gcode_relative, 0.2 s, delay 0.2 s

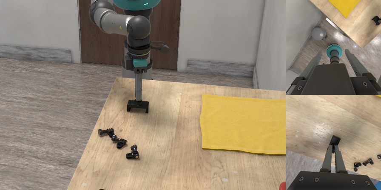R 512 -371 936, 0 0 -100, 89 -46 0, 9. L 400 -15 1182, 0 0 -100, 0 -100 0, 80. Camera 1574 -1158 1665, -70 53 -48, 60 80 2

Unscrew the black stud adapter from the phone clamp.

T1 G91 G1 X-0.9 Y-0.1 Z-0.1 A-0.1 B-0.1 C19.7 S0.0
